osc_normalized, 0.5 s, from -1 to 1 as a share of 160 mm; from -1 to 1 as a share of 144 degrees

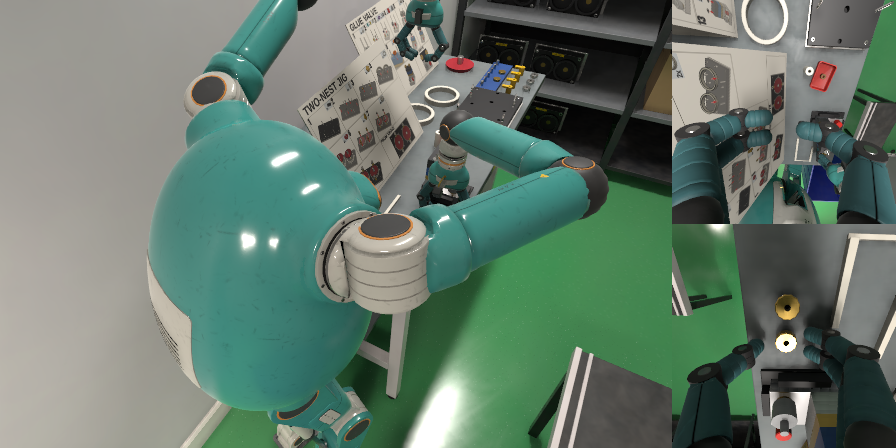R 428 -5 874, -1 1 -100, -44 90 1, 44, tips 0 -31 146, 12 30 147, -12 30 147. L 587 264 1110, -1 0 -100, 37 -93 0, 23, tips 0 21 129, 12 -19 130, -12 -19 130. Base. Camera -222 -502 1619, 40 59 -70, 80 -60 -4

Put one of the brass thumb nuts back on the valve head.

[0.000, 0.002, -0.047, 0.000, 0.000, 0.000, 0.97, 0.000, 0.138, -0.045, 0.000, -0.112, -0.032, 0.000, -0.107, -0.029, 0.000, 0.000, 0.000, 0.000, 0.000, 0.000, 0.65, 0.000, 0.000, 0.000, 0.000, 0.000, 0.000, 0.000, 0.000, 0.000, 0.000, 0.000, 0.000]
